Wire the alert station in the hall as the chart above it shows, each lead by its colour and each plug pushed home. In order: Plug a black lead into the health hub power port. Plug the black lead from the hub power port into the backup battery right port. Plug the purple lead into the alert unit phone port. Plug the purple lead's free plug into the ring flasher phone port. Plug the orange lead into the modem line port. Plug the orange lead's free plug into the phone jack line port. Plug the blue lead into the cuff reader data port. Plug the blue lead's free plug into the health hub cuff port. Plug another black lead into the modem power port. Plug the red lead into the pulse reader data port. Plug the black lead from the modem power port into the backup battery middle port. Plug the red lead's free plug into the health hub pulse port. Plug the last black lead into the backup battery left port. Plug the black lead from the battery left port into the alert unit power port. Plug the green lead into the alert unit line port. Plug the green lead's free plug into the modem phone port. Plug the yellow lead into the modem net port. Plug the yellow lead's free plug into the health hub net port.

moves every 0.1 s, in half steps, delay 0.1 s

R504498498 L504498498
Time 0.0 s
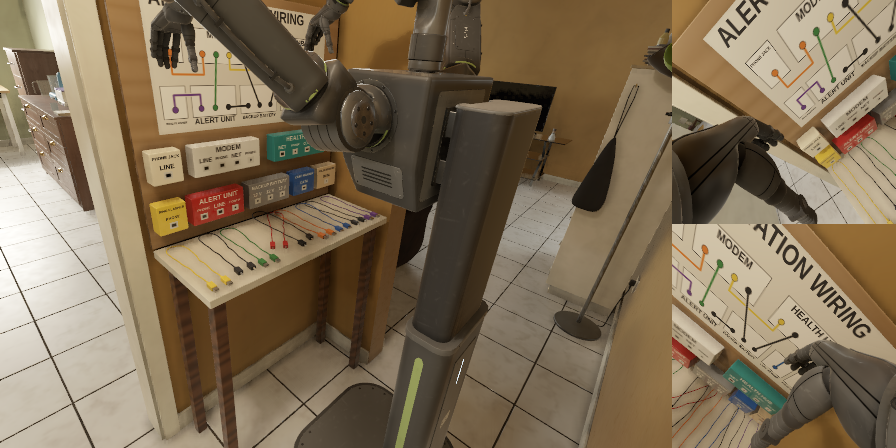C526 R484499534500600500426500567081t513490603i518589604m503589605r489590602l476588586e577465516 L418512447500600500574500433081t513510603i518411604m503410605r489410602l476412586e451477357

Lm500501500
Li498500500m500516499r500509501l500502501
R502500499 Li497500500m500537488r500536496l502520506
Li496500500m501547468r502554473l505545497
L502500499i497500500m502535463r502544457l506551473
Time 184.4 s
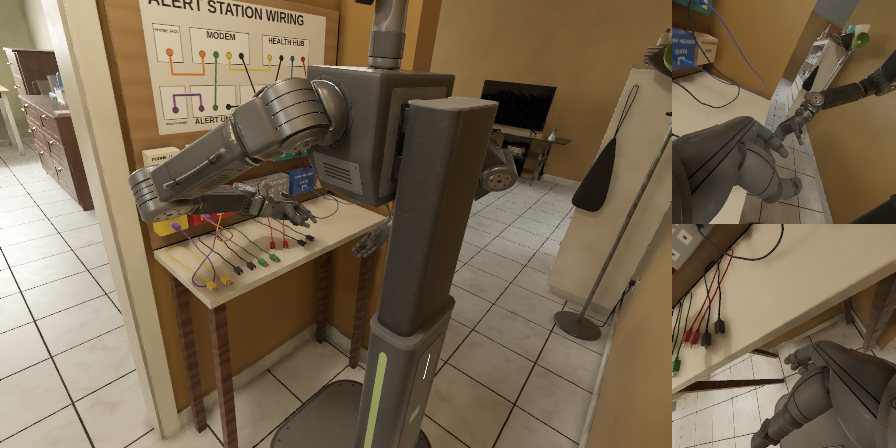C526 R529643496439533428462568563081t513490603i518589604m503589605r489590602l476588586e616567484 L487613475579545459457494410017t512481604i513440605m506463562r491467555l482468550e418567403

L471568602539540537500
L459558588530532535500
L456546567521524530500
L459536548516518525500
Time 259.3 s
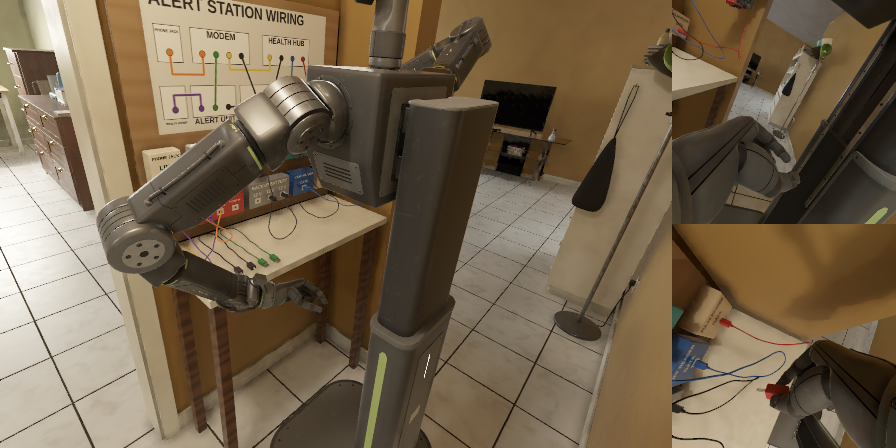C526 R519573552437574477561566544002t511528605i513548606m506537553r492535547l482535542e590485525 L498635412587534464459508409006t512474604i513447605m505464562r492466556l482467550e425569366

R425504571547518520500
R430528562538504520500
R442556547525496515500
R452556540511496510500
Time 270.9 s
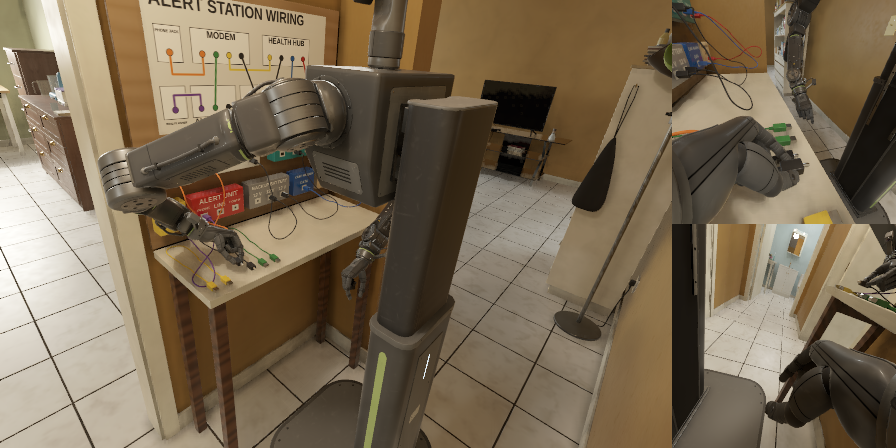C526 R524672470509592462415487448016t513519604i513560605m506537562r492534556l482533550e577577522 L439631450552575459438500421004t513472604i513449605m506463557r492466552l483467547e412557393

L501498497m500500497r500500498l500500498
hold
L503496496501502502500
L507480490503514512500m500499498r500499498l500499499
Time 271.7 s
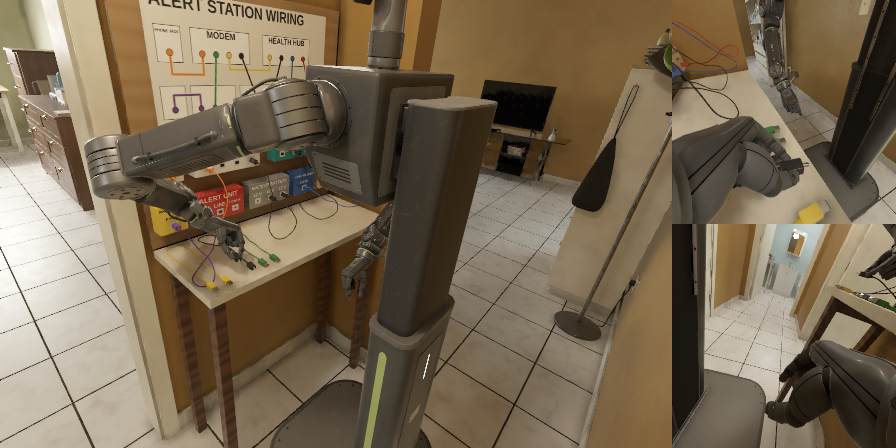C526 R524672470509592462415487448016t513519604i513560605m506537562r492534556l482533550e577577522 L439625446531583454425492434004t513472604i513449605m506462553r492465548l482466544e410551390

L517430490520570543500
L528438513521574541500
L540448530521576536500e494456567
L540464534519576535500e499452587
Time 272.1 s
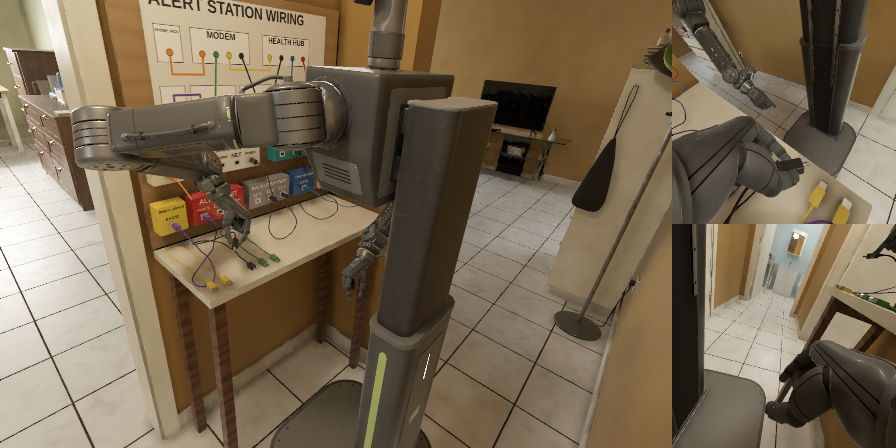C526 R524672470509592462415487448016t513519604i513560605m506537562r492534556l482533550e577577522 L441613445488592462408475469004t513472604i513449605m506462553r491465547l482465543e406539390

L535480532516578534500e504454593
L525492530516578534500e511456594
L516500534517578532500e516456590
L510500540521576530500e521464578
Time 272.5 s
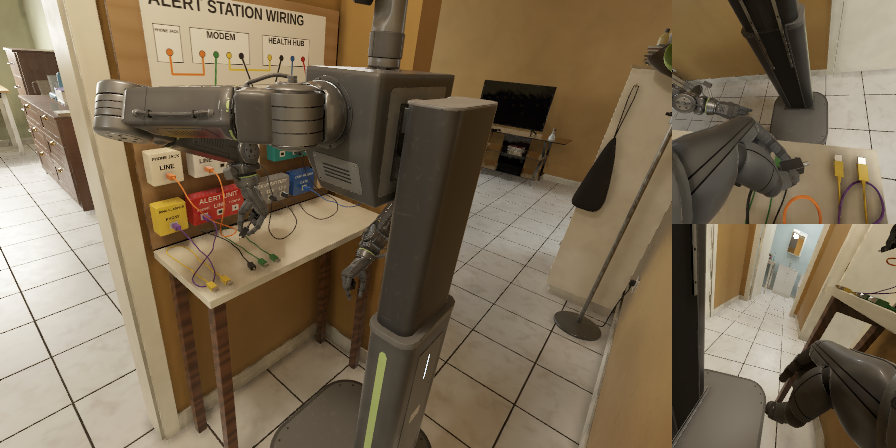C526 R524672470509592462415487448016t513519604i513560605m506537562r492534556l482533550e577577522 L445610452454588486411456511004t513472604i513449605m506462553r491465547l482465543e407531406

L505496548523576527500e518472562
L496490557529576524500
L487484561533576524500
L476474566536576525500e500484500
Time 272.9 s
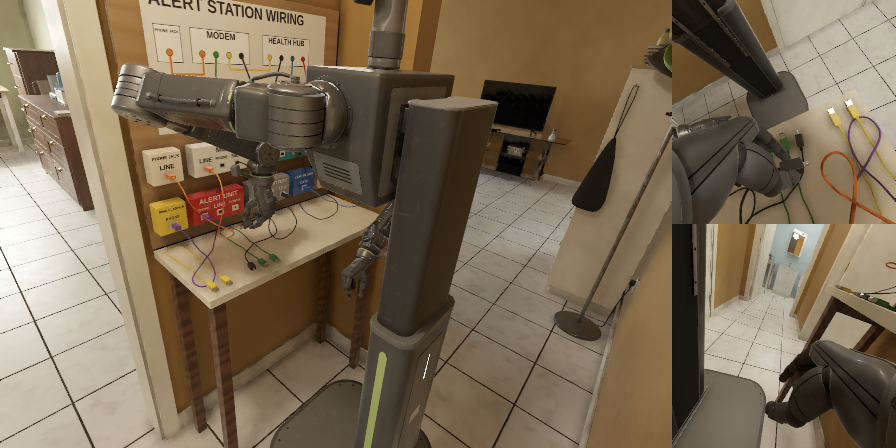C526 R524672470509592462415487448016t513519604i513560605m506537562r492534556l482533550e577577522 L445609463442578525434438541004t513472604i513449605m506462553r491465547l482465543e410525419

L468468568536574525500
L460464570533572529500
L458460571533572533500
L471464580532572536500
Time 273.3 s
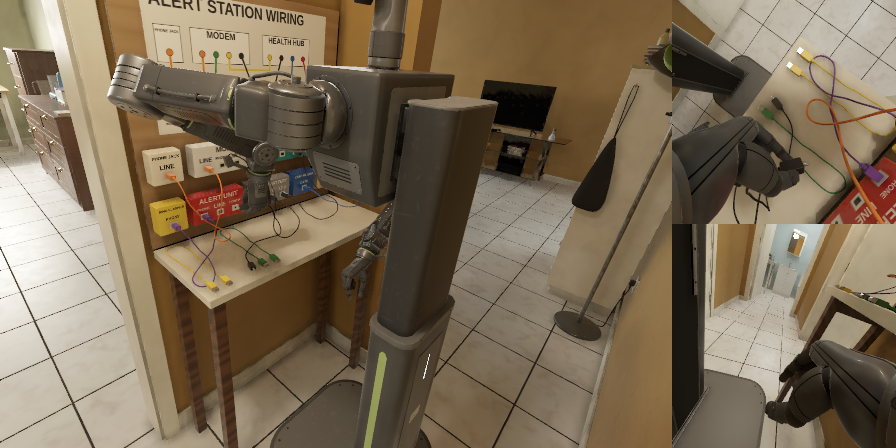C526 R524672470509592462415487448016t513519604i513560605m506537562r492534556l482533550e577577522 L439603478452559566468419549004t513472604i513449605m506462553r491465547l482465543e410522418

L491474590531574534500
L523506595525574530500
L542542591516572525500
L533586571504558522500e526570556
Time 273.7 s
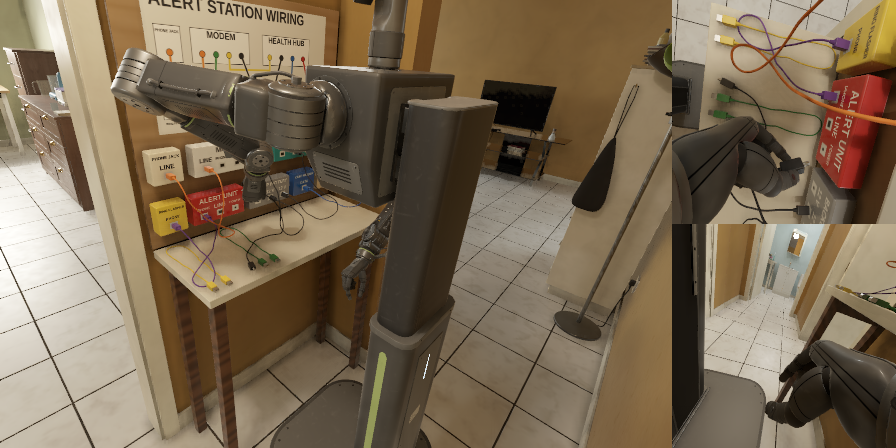C526 R524672470509592462415487448016t513519604i513560605m506537562r492534556l482533550e577577522 L439600495480538590508409540004t513472604i513449605m506462553r491465547l482465543e411519420

L511612552495542522500e524592542
L506600555494524516500e531590543
L512570567497512508500e536574545
L521536572501504502500e534564535
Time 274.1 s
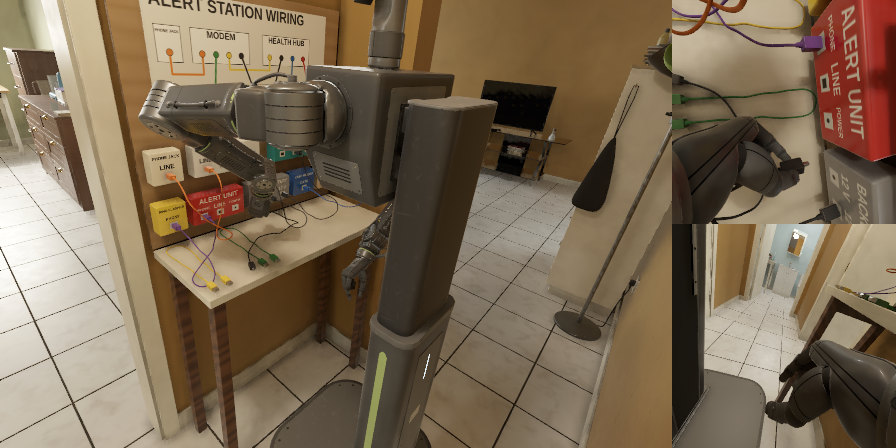C526 R524672470509592462415487448016t513519604i513560605m506537562r492534556l482533550e577577522 L443617508498538592529412537004t513472604i513449605m506462553r491465547l482465543e416533430

L523516562504498498500e527560520
L515504537e517542508
L505500515
hold
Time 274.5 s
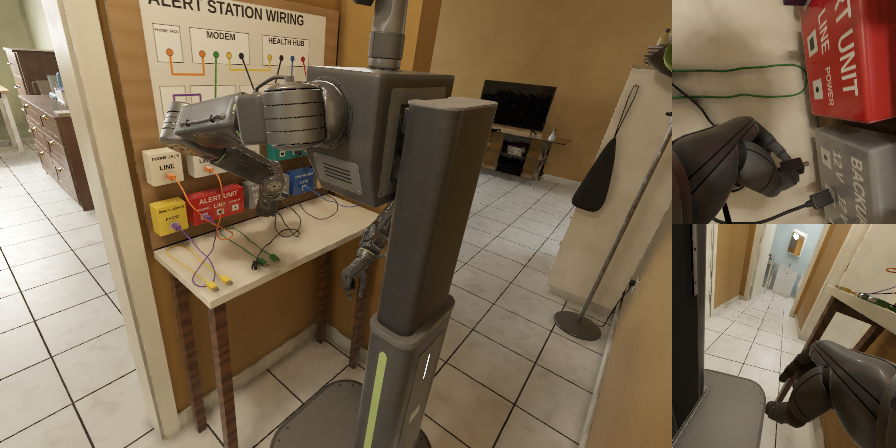C526 R524672471509592462416487448016t513519604i513560605m506537562r492534556l482533550e577577522 L447620518499537593529411536004t513472604i513449605m506462553r491465547l482465543e421543435

hold
hold
hold
hold
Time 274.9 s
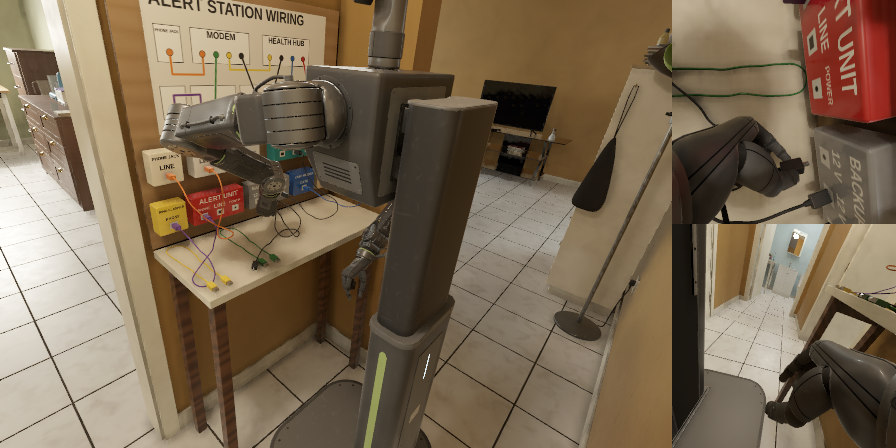C526 R524672470509592462415487448016t513519604i513560605m506537562r492534556l482533550e577577522 L446620518498537593528411536004t513472604i513449605m506462553r491465547l482465543e421544435

L500500496
L499498494
hold
hold
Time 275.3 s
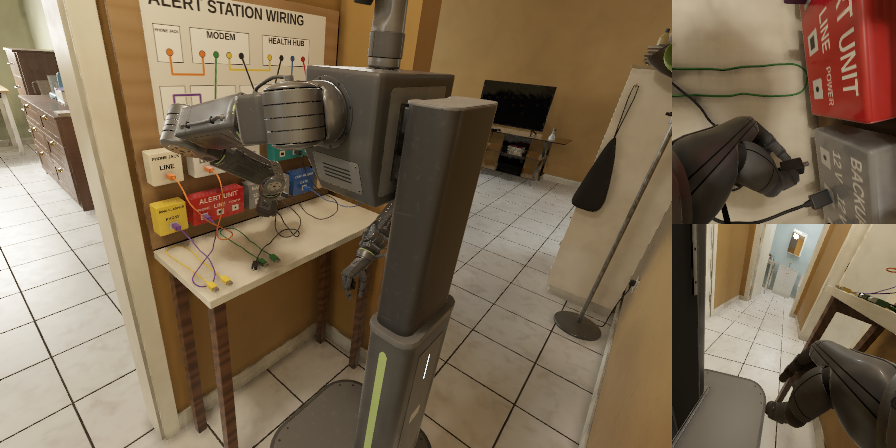C526 R524672470509592462415487448016t513519604i513560605m506537562r492534556l482533550e577577522 L446620518498537593528411536004t513472604i513449605m506462553r491465547l482465543e421544435

hold
L490498507499498498500e501510497
L482498517496496495500e502516495
L478500519
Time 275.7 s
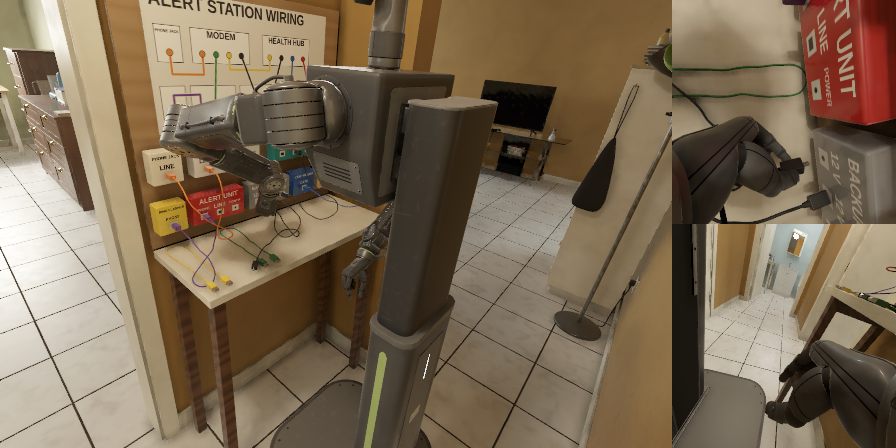C526 R524672470509592462415487448016t513519604i513560605m506537562r492534556l482533550e577577522 L445620519498537593528411536004t513472604i513449605m506462553r491465547l482465543e421544435

L482500513
hold
hold
hold
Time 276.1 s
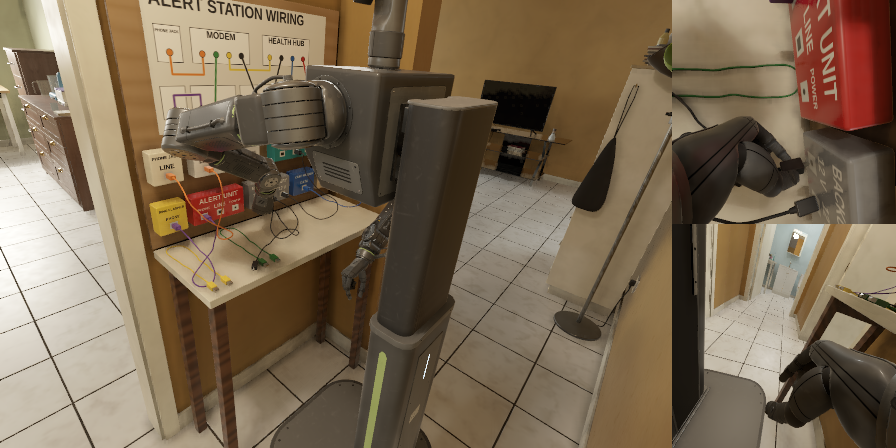C526 R524672470509592462415487448016t513519604i513560605m506537562r492534556l482533550e577577522 L442620522498539592526411538004t513472604i513449605m506462553r491465547l482465543e421546435

L499498498
L497498499
L495498503
L495498503
L494498505498498496500
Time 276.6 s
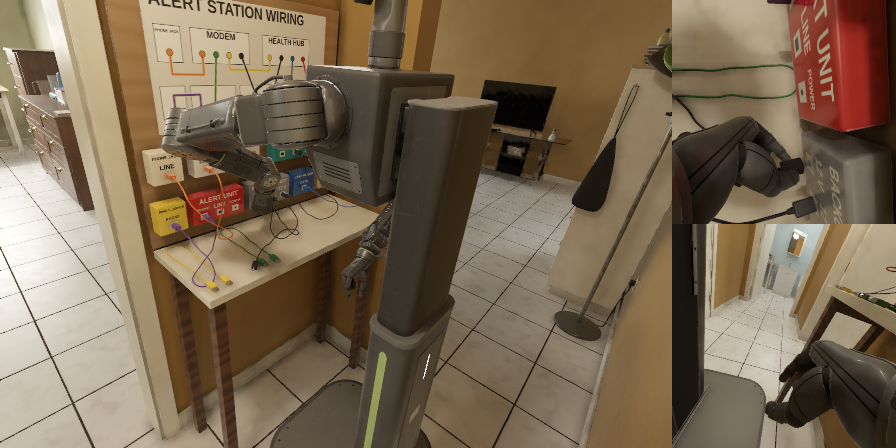C526 R524672470509592462415487448016t513519604i513560605m506537562r492534556l482533550e577577522 L442620522497539592526411538004t513472604i513449605m506462553r491465547l482465543e421546435

L494496505497496495500
hold
hold
hold
